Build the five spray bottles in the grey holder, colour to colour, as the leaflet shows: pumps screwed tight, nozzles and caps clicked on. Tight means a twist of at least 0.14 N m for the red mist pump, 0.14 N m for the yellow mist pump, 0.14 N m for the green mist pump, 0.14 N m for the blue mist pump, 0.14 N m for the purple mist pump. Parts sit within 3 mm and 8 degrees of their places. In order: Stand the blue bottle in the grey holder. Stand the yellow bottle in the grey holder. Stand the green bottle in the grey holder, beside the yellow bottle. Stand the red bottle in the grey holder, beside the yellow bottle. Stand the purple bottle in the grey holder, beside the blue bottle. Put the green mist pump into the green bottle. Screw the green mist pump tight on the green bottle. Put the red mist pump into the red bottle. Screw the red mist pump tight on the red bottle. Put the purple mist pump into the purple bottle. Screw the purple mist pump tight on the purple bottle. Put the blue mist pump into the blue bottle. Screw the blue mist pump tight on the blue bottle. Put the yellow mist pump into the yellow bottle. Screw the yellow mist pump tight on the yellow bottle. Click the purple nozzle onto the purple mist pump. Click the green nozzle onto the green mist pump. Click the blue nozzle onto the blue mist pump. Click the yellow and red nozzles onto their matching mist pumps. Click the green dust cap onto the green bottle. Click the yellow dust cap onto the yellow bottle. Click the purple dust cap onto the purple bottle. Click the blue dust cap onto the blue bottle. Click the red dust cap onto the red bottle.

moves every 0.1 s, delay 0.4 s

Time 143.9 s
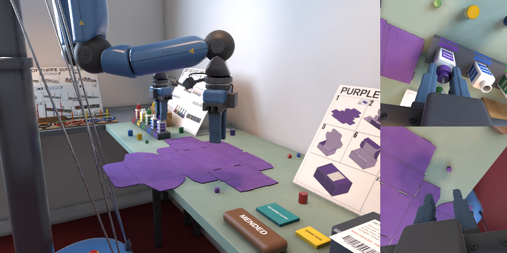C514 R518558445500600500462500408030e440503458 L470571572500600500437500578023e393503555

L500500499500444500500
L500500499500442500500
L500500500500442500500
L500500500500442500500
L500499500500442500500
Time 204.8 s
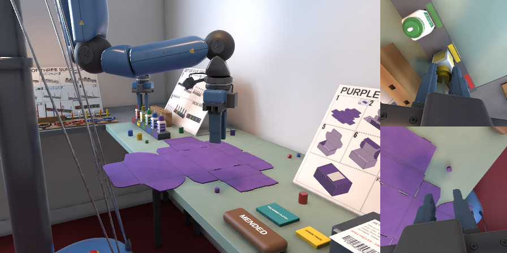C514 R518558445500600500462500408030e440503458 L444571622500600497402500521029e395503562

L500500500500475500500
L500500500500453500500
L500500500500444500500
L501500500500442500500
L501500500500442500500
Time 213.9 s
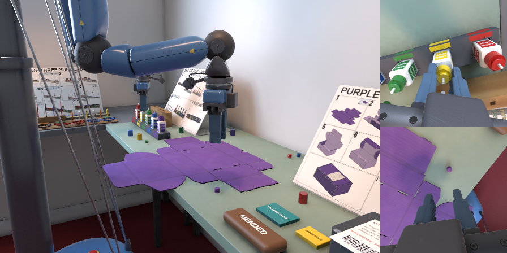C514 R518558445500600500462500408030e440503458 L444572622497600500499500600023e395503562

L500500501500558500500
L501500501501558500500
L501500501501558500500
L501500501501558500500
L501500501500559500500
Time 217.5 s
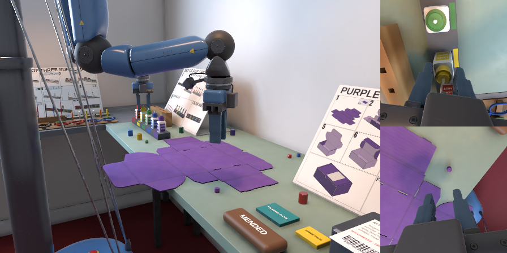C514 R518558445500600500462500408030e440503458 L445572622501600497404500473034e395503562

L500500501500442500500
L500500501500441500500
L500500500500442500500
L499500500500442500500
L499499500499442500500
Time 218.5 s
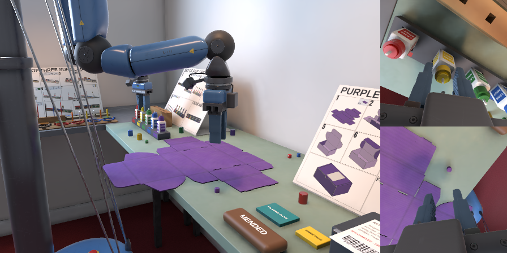C514 R518558445500600500462500408030e440503458 L445572622502600503581500442034e393503559

L500500500500446500466
L500499500500467500500
L500499500500489500500
hold
hold
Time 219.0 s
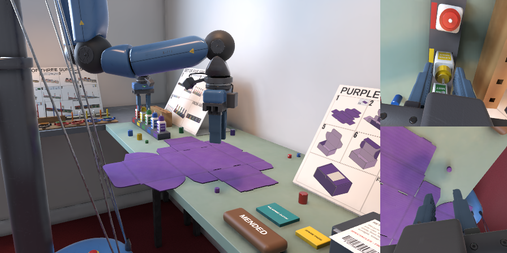C514 R518558445500600500462500408030e440503458 L444572622498600503588500548034e394503560

hold
L500500500500504500500
L500500500500525500500
L500500500500547500500
L501500500500556500500
L501500500500558500500
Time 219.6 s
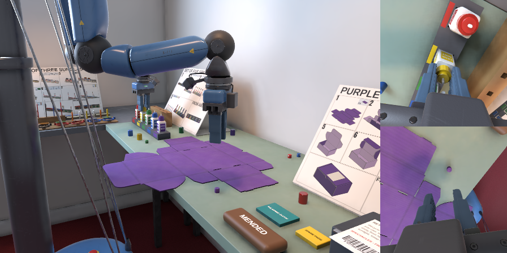C514 R518558445500600500462500408030e440503458 L444572622498600503577500563023e394503561

L501500500500558500500
L501500500500558500500
L501500500500559500500
L500500500500559499500
L500500500500558499500
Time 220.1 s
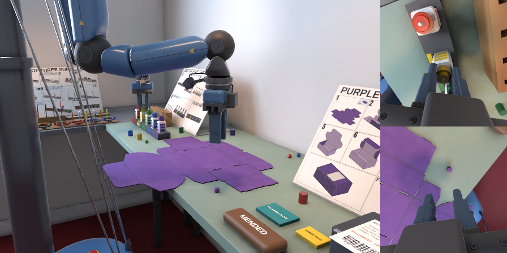C514 R518558445500600500462500408030e440503458 L445572623500600504599500486023e393503560

L501500499500558500500
L501500499500558500500
L500500500500559500500
L500500500500558499500
L500500500500557499500
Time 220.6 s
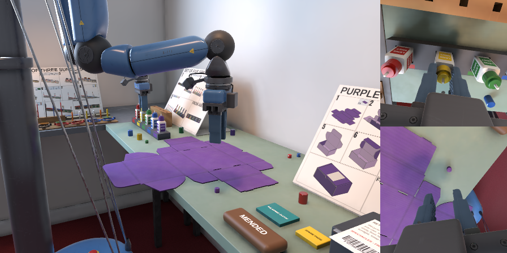C514 R518558445500600500462500408030e440503458 L445572622504600501530500405023e393503560

L500500500501556500500
L500500500501554500500
L500500500500547499500
L500500500500539499500
L501500500500529499500
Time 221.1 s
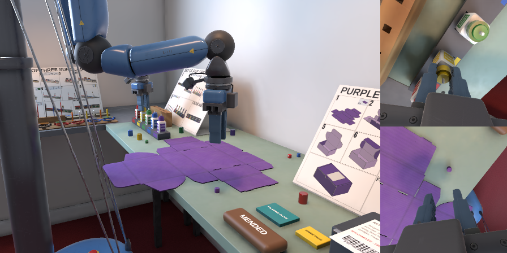C514 R518558445500600500462500408030e440503458 L445572622502600497428500431023e395503561

L501500500500521500500
L500500500500515500500
L500500500500509500500
L500500500500506500500
hold
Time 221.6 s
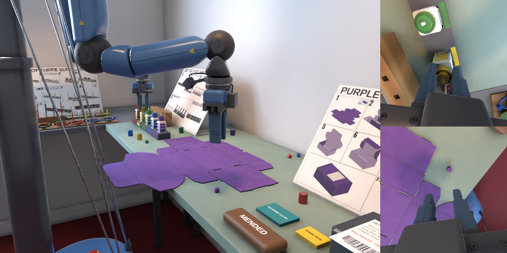C514 R518558445500600500462500408030e440503458 L444572622500600496400500503024e395503562

L501500500500502499500
hold
L500500500500502500500
hold
L501500500500501500516
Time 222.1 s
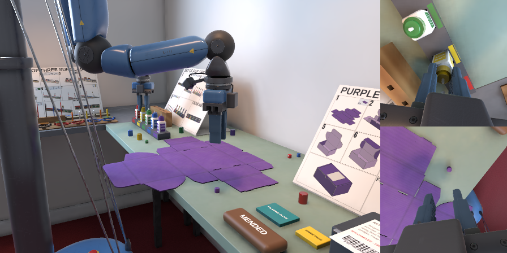C514 R518558445500600500462500408030e440503458 L444572622499600496402500519023e395503562

hold
hold
hold
hold
hold
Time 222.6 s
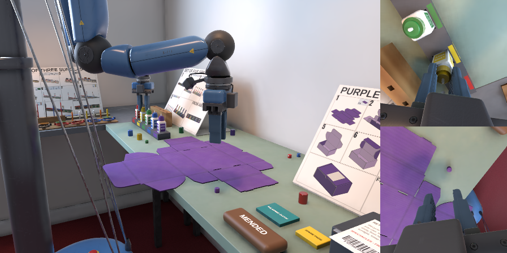C514 R518558445500600500462500408030e440503458 L444572622499600496402500520023e395503562

R500502500 L499497500
R500512499500498500500 L499485500500498500500
R500523498500496500500 L500474500501494500500
R499532497500494500500 L500477500502482500500
R500536496500492500500 L500487500502469500500
R500532497500493500500 L500493500501464500500
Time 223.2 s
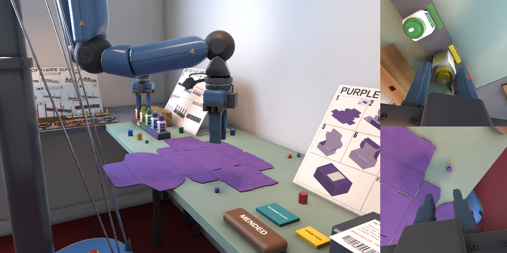C514 R518558445500600500462500408030e440503458 L445572622499600496402500521039e395503562

R500524498500496500500 L500494500501463500500
R500513499 L500494500501463500500
L500494501500464500500
L500494500500464500500
L500494500500464500500
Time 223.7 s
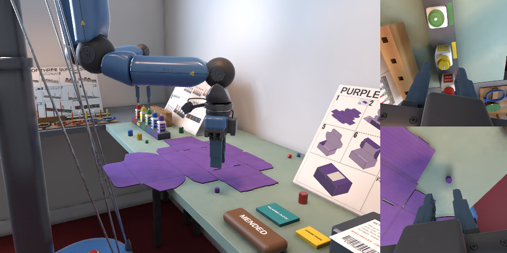C514 R518575443500600500472500404030e441503458 L445562622500600499402500480039e394503561

L499494500499468500500
R500500500 L500494500499475500500
L500496500500486500500
L500499500
L500500500500499501500
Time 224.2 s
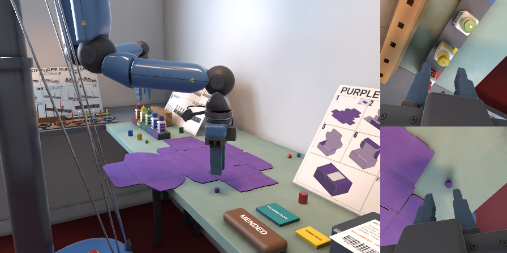C514 R518578443500600500474500404030e442503458 L445559622501600500439501421039e394503560

hold
hold
R499513495
R499526491
R499528493
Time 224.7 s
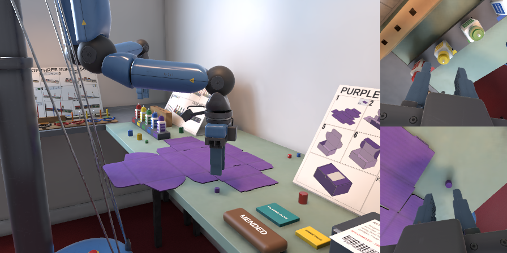C514 R518578443500600500474500404030e442503458 L445557622500600500460500408039e394503560

R500524498
R500514500
hold
hold
R499499500500499499470
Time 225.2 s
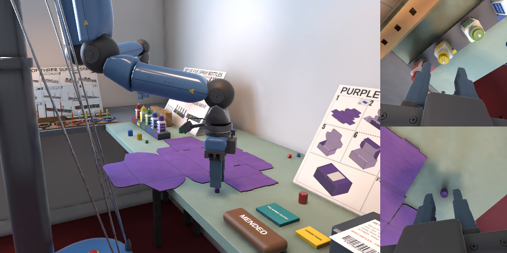C514 R518587441499600500474500404030e444503457 L445557622500600500460500408039e394503561

hold
R500500500500500500500
hold
hold
hold
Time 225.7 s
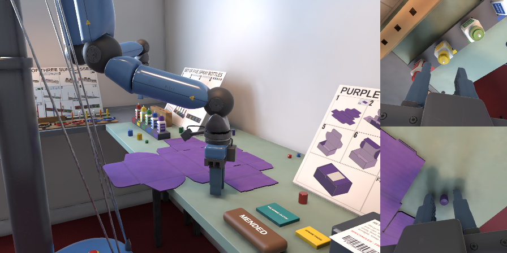C514 R518591441500600500474500403030e445503457 L445557622500600500460500408039e394503561

R500497500
R500485500
R500472500
R499467500
R500469500
